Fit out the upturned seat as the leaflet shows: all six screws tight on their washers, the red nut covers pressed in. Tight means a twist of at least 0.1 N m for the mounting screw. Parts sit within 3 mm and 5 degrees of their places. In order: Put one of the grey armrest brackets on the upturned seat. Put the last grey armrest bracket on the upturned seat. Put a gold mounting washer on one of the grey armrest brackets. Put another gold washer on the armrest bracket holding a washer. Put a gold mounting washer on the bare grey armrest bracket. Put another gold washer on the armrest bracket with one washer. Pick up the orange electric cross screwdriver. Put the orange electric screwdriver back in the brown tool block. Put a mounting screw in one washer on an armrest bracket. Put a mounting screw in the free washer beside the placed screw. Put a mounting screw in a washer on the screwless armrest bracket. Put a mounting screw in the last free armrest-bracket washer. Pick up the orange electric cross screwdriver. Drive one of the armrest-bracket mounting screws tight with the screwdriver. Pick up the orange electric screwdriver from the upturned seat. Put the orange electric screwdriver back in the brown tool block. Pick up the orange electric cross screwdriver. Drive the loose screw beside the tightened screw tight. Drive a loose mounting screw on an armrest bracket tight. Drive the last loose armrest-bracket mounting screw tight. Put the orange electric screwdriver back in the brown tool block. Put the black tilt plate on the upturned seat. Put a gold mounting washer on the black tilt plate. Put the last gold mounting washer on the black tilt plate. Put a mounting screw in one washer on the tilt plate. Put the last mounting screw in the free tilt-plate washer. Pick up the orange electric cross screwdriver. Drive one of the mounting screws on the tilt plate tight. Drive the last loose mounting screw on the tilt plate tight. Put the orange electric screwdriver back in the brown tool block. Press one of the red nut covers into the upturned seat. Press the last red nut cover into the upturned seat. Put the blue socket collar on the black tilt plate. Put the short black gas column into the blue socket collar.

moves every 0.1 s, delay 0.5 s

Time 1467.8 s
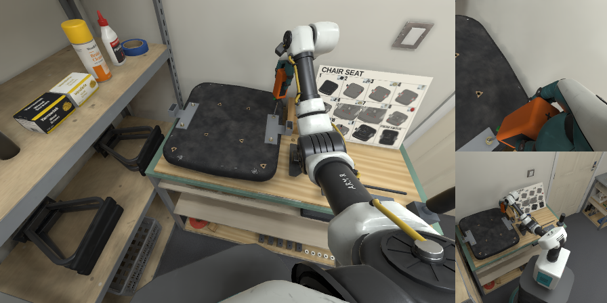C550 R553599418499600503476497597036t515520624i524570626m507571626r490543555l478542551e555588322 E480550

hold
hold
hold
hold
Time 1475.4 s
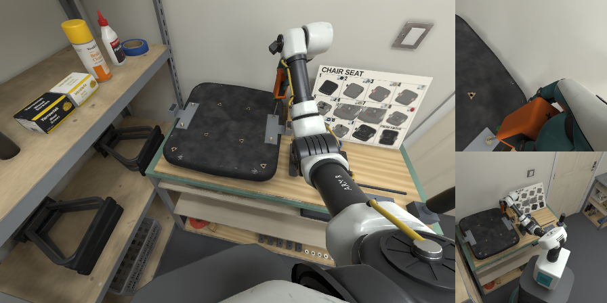C550 R553599417500600503491497600036t515519624i523570626m506570625r490543555l478542551e552590322 E480550

hold
hold
hold
hold
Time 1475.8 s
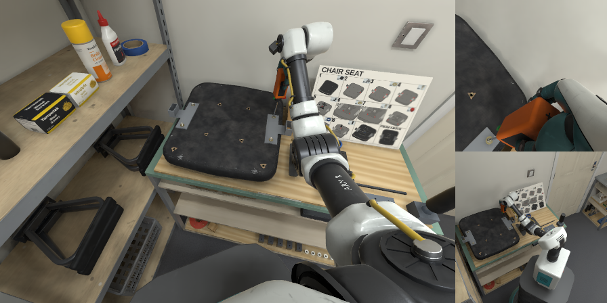C550 R553599417500600503491497600036t515519624i523570626m506570625r490543555l478542551e552590322 E480550

hold
hold
hold
hold
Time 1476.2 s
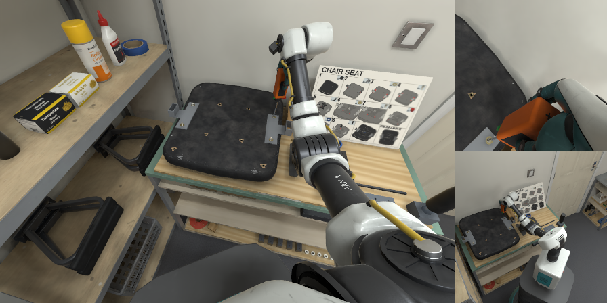C550 R553599417500600503491497600036t515519624i523570626m506570625r490543555l478542551e552590322 E480550

hold
hold
hold
hold
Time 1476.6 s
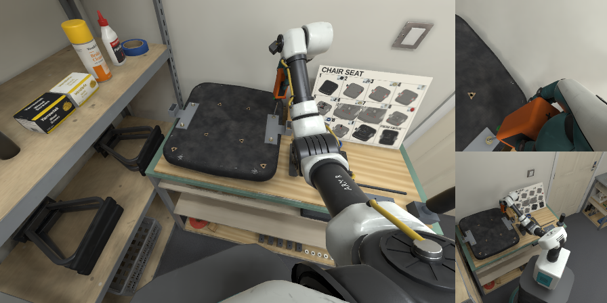C550 R553599417500600503491497600036t515519624i523570626m506570625r490543555l478542551e552590322 E480550

hold
hold
R499490497
R499483496500498500500
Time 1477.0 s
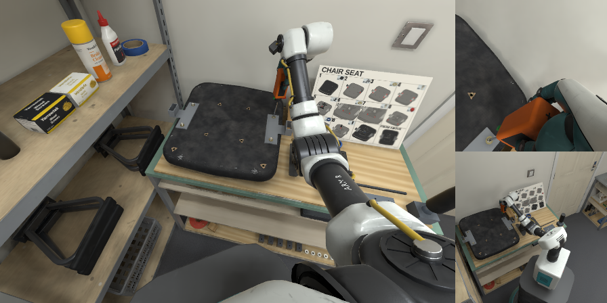C550 R553599417500600503491497600036t515519624i523570626m506570625r490543555l478542551e552590322 E480550

R498481492501493500500
R497485487501487500500
R496492484500484500500
R495495484500482500500
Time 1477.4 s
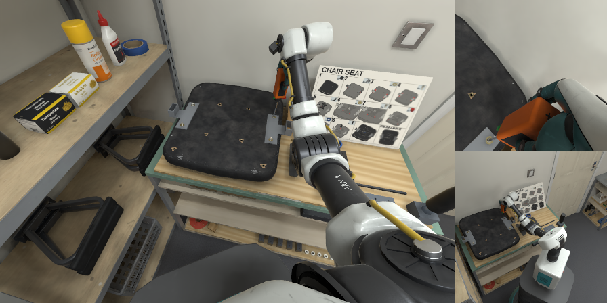C550 R553599417500600503491497600036t515519624i523570626m506570625r490543555l478542551e552590322 E480550

R495497483500482500500
R495496483500482500500
R496497483500482500500
R496496483500482500500
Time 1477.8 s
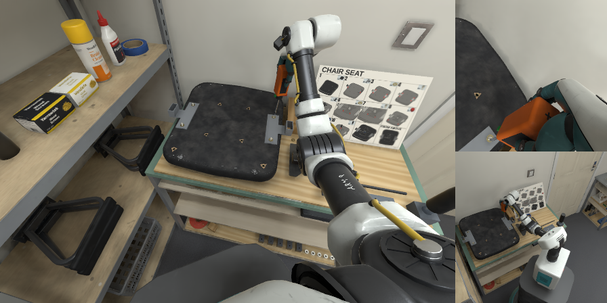C550 R553594414500600504479496598036t515519624i523570626m506570625r490543555l478542551e555589321 E480550

R495496483500482500500
R495496483500483500500
R495497484500483501500
R496497483500482501500
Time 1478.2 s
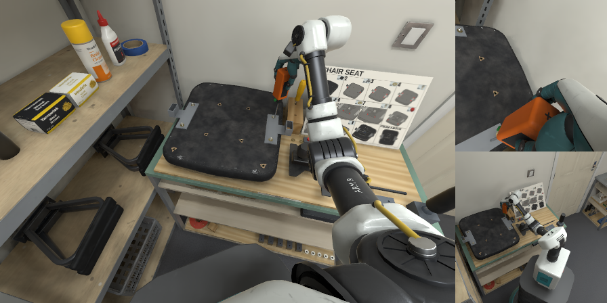C550 R550594408499600503456497590036t515519624i523570626m506570625r490543555l478542551e561590319 E480550

R496497483499482500500
R496496483500482500500t502535488
R495496483500483500500
R495497483500483500500
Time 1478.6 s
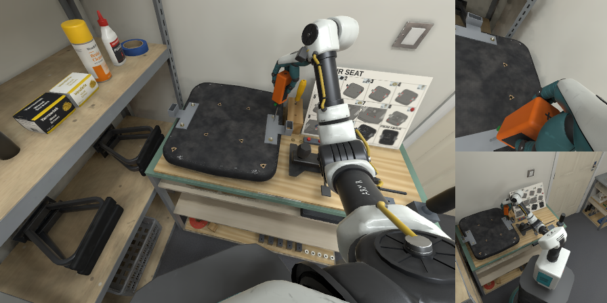C550 R549594402499600503435497576036t515519624i523570626m506570625r490543555l478542551e567590317 E480550

R495497483500482500500
R495497483500482500500
R495498483499484500500
R496500484499487500500
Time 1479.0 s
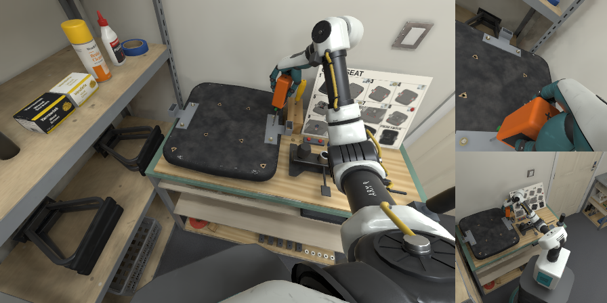C550 R547594396498600503418497557036t515519624i523570626m506570625r490543555l478542551e572589316 E480550

R496504485500492500500
R497507487500496500500
R498504491
R499500496
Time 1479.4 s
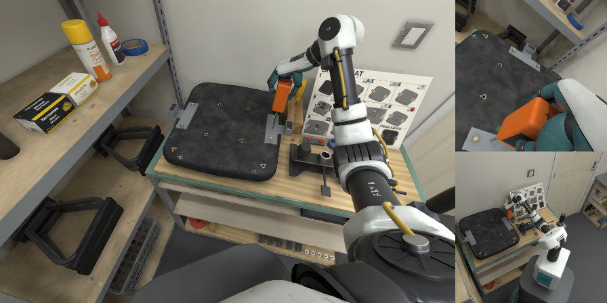C550 R545594389498600502406497535036t514519624i523570626m506570625r490543555l478542551e575588315 E480550

hold
hold
hold
hold
